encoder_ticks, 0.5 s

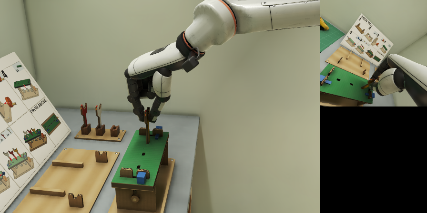R joints 7 -19 119 -19 42 -10, 551 -69 179, 11 -13 -99, 99 -11 12, 0, tips 16 58 177, 24 79 178, 9 64 89, -14 61 80, -31 59 72. Torso joints 316. Base. Camera 301 630 534, 27 -87 -41, -96 -29 -1
2132,1831,3400,1836,2528,1939,0,16,58,177,24,79,178,9,64,89,-14,61,80,-31,59,72,316,0,0,2048

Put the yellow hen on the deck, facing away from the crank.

2134,1833,3417,1841,2504,1946,0,19,68,174,25,69,175,10,64,90,-15,61,80,-31,59,72,316,0,0,2048
